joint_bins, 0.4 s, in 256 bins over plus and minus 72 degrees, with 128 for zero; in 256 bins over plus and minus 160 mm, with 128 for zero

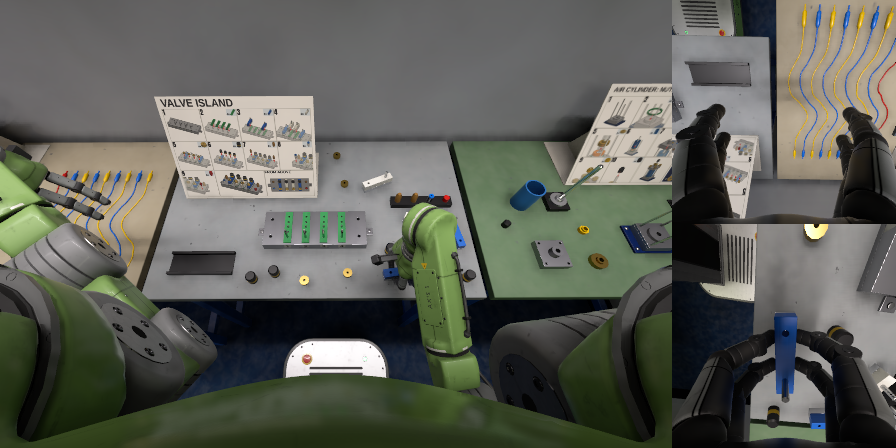R joints -8 -43 52 104 120 147 118, 322 -166 65, 0 -1 -100, 98 17 0, 15, tips 19 -14 146, 18 17 146, -18 16 146, -18 -15 146. L joints 50 14 82 19 66 -155 -73, 401 575 252, 0 0 -100, 0 100 0, 126, tips 18 74 147, 18 -74 147, -18 -74 147, -18 74 147. Torso joints 778. Base. Head 0 62. Camera 96 1 756, 47 0 -88, 0 -100 0

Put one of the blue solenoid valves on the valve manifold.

104 137 154 98 115 144 102 0 128 128 128 128 128 128 128 128 128 128 128 128 128 128 128 128 128 128 128 255 128 128 128 128 128 128 128 128 128 128 128 128 128 128 128 128 128 128
